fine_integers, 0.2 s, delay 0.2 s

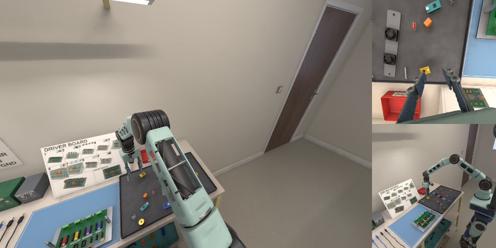R 616 153 88, 0 0 -100, -30 95 0, 51. Base. Camera 1 96 742, 78 -38 -51, -44 -90 0
61578,15342,8847,-4763,31050,25,5145,0,0,0

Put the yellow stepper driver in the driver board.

62911,11992,6498,-5138,30965,-32,5145,14,9,0
